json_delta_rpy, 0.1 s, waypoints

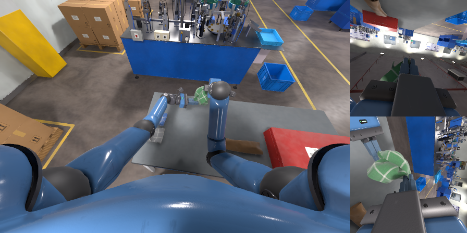R 604 -203 1194, 75 -10 -65, 65 -9 76, 2. L 626 -153 1031, 1 -98 -18, 100 1 1, 6. Base. Head 0 58. Camera 99 0 1682, 53 0 -85, 0 -100 0

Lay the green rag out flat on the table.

{"right": {"position": {"x": 0.2, "y": 0.1, "z": 0.2}, "rotation": {"roll": 0.0, "pitch": 0.6, "yaw": 0.0}, "grip": 0.00}, "left": {"position": {"x": 0.0, "y": 0.6, "z": 0.4}, "rotation": {"roll": 0.0, "pitch": 0.4, "yaw": 0.1}, "grip": 0.03}, "base": {"forward": 0.1, "left": 0.4, "turn_left": 0.0}}
